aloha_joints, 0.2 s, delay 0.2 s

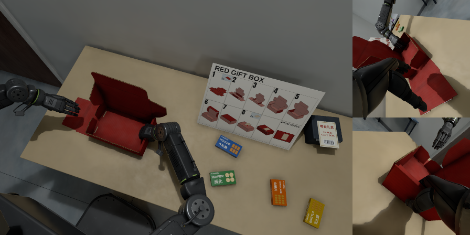R joints 67 29 -80 81 100 -61 -56, 509 -25 24, 1 1 -100, -14 99 1, 3, tips 14 34 102, 19 49 104, 4 50 104, -10 51 101, -23 50 91. L joints 54 86 -62 114 108 -53 -64, 432 323 110, 22 8 -97, -22 98 3, 81, tips 12 11 103, 17 -89 104, 3 -89 106, -10 -91 103, -23 -86 87. Torso joints 661. Base. Camera 286 -288 1027, 34 19 -92, 48 -88 0
[0.942, 1.507, -1.090, 1.996, 1.889, -0.920, -1.109, 1.00, 0.012, 0.011, 0.103, 0.017, -0.089, 0.104, 0.003, -0.089, 0.106, -0.010, -0.091, 0.103, -0.023, -0.086, 0.087, 1.165, 0.499, -1.399, 1.416, 1.747, -1.062, -0.972, 0.04, 0.014, 0.034, 0.102, 0.019, 0.049, 0.104, 0.004, 0.050, 0.104, -0.010, 0.051, 0.101, -0.023, 0.050, 0.091, 0.661, 0.000, 0.000, 0.000]

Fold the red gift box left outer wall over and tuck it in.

[0.864, 1.514, -1.125, 1.731, 2.068, -1.017, -1.341, 1.00, 0.012, 0.011, 0.104, 0.017, -0.089, 0.104, 0.003, -0.089, 0.106, -0.010, -0.091, 0.103, -0.024, -0.088, 0.085, 1.155, 0.492, -1.406, 1.401, 1.743, -1.057, -0.979, 0.00, 0.017, 0.059, 0.087, 0.017, 0.034, 0.098, 0.004, 0.041, 0.100, -0.010, 0.049, 0.100, -0.023, 0.049, 0.091, 0.660, 0.000, 0.000, 0.000]
